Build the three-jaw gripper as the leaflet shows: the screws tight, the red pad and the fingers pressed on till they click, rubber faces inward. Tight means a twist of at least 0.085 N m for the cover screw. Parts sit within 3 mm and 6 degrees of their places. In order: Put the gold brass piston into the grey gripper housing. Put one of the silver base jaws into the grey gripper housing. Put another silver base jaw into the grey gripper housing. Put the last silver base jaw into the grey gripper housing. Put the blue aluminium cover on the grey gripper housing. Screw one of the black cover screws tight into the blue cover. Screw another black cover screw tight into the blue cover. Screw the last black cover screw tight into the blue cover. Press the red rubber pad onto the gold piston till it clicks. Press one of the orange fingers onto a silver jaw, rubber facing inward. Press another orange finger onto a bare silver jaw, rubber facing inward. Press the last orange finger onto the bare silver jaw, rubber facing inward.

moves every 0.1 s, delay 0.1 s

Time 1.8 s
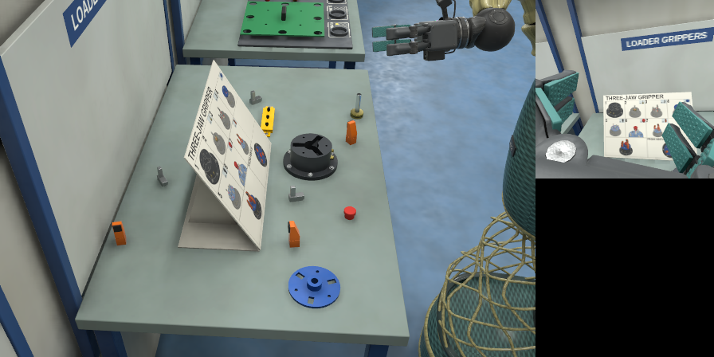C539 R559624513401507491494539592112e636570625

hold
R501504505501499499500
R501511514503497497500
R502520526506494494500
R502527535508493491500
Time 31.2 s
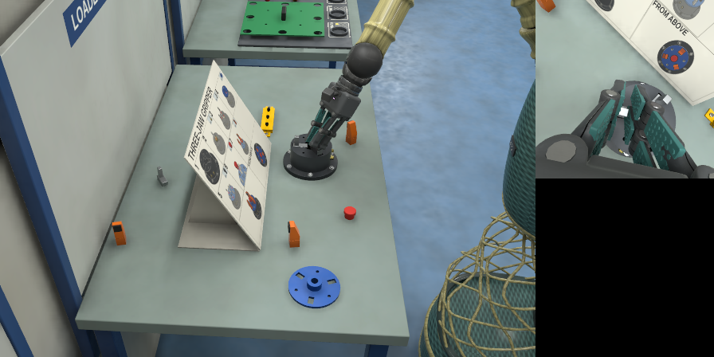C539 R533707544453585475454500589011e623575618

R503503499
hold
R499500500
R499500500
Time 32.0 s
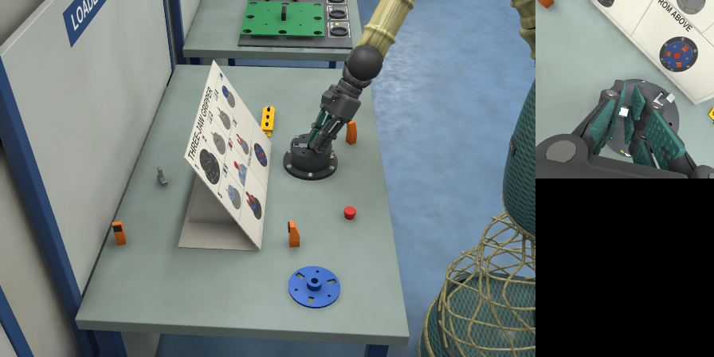C539 R534709544454585476454500589011e623575617

R500504500
R501504499500500499500
R501503500
R500504501
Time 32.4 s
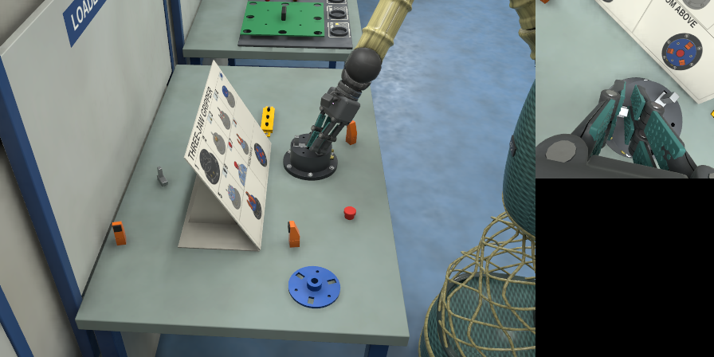C539 R534711544455586477454500589011e621577617

R500504500501500499500
hold
R501505500500500499500
R501505500500500499500
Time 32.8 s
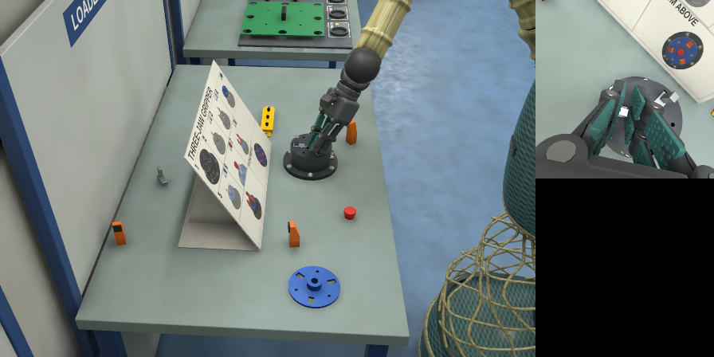C539 R533711544456587477454500589011e620577618

hold
R500504500
R500504500500500499500
R500500500500500500500
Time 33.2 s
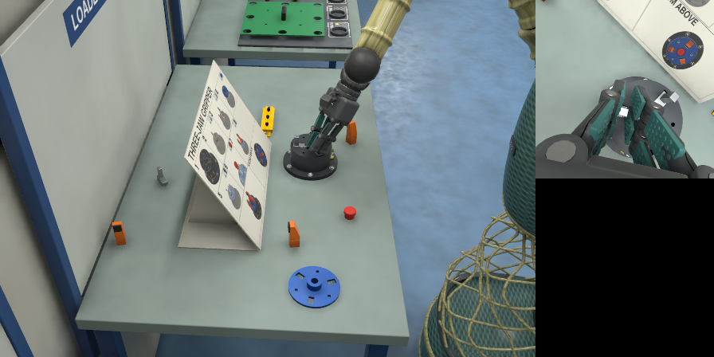C539 R533711544456587477454500589011e620578618

R500500500
hold
hold
hold
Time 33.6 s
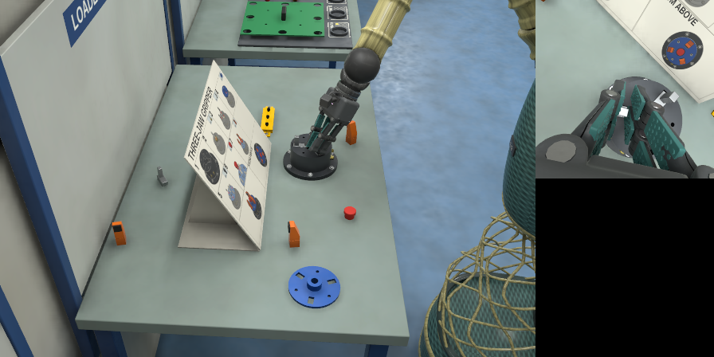C539 R533711544456587477454500589011e620578619

R500500499500500500514
R500500499500500500510
hold
hold
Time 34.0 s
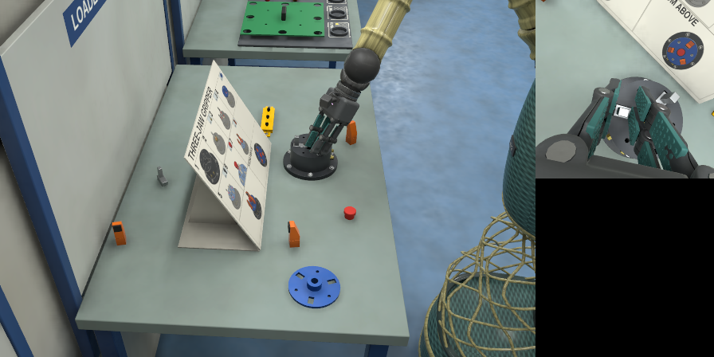C539 R533712544456587477454500589022e620578618

hold
R500492500
R500481500
R501474501
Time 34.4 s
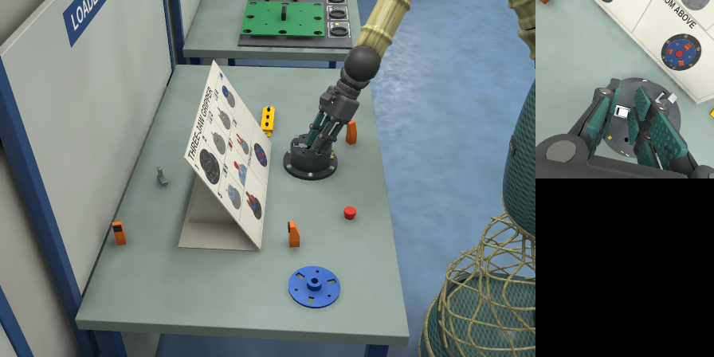C539 R533709544456587477454500589022e621578620

R501473500
R500482499
R499493499
hold
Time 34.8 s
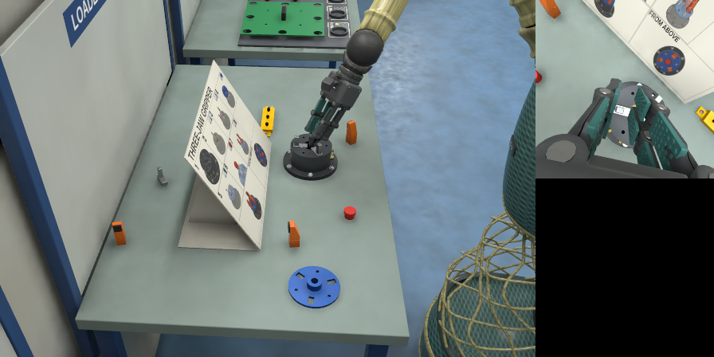C539 R534700544456587477454500589022e625578628

hold
hold
R501499500
R500496500e500495499
R500492500e500490498
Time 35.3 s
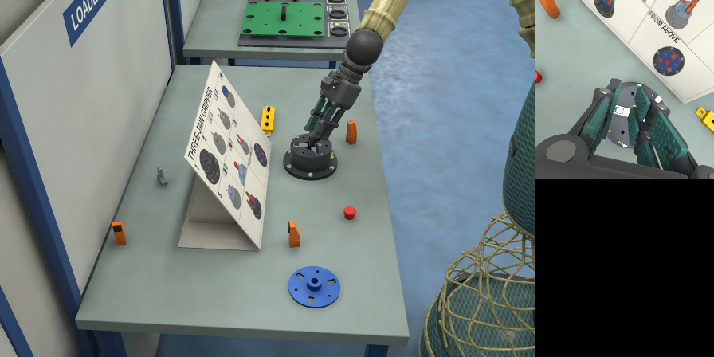C539 R533699544456587477454500589022e625578628

R500488499e500487499
R500485499e500484500
R500481500e500481500
R500478500e501480501
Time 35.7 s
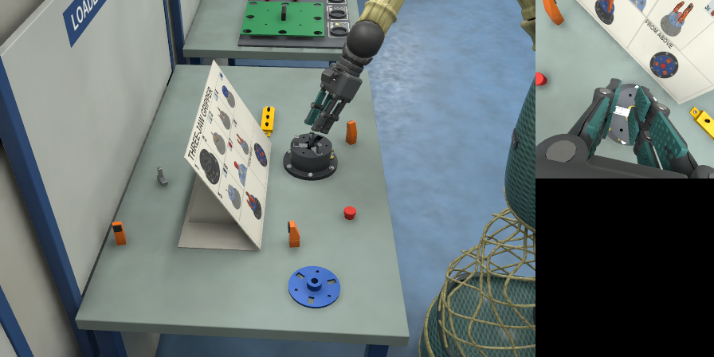C539 R533693544456587477454500589022e625573628

R501475500e502481504
R500476500e502480503
R500480500e500480500
R500481499e499480499
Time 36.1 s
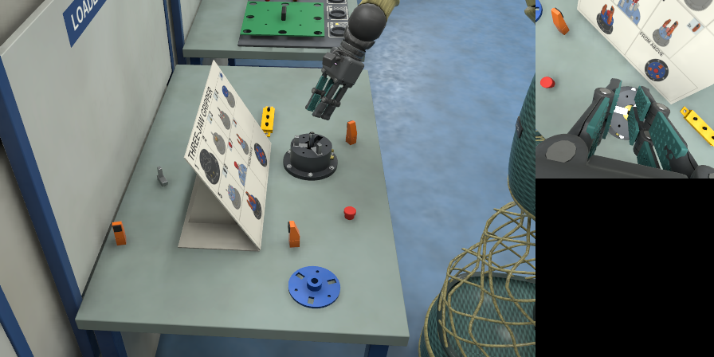C539 R533683544456587477454500589022e626564629

R500480499e499480500
R500480500e500480500
R500479500e500480500
R500478500e500480501
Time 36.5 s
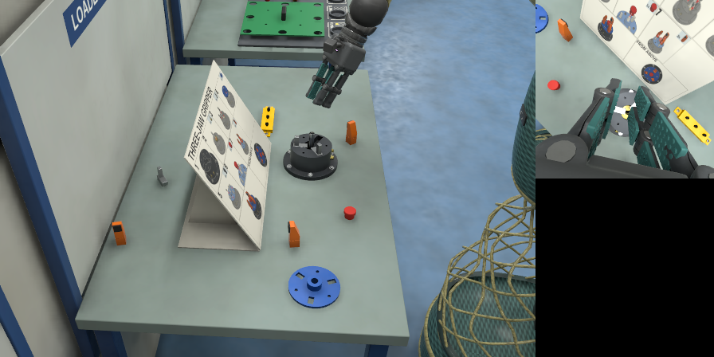C539 R533674544456587477454500589022e626555629

R500479499e500479500
R500482499e499480498
R500480500e500480500
R500479500e500479500
